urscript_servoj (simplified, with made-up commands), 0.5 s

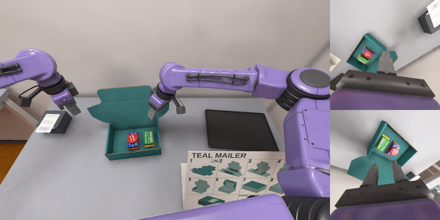R joints 99 35 79 104 -58 -76 45, 485 -25 242, 5 32 -95, -68 70 20, 40. L joints 132 51 46 102 -40 -91 4, 507 277 289, 0 0 -100, 88 48 0, 0. Torso joints 829. Base. Head -9 53. Camera 123 -11 739, 60 -9 -80, -16 -99 0
right: servoj([1.7195, 0.6113, 1.3838, 1.8102, -1.0210, -1.3260, 0.7851])
right: rq_move(145)
left: servoj([2.3032, 0.8853, 0.7963, 1.7756, -0.6938, -1.5933, 0.0673])
left: rq_move(255)
set_torso([0.829])
set_base([0.000, 0.000, 0.0000])
set_head([-0.1571, 0.9242])

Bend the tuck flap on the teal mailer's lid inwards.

right: servoj([1.4478, 0.7879, 1.6704, 1.6333, -0.8437, -1.2557, -0.3041])
left: servoj([2.1182, 0.6371, 0.9598, 1.3825, -0.5737, -1.7036, -0.3846])
set_torso([0.830])
set_base([0.000, 0.000, 0.0003])
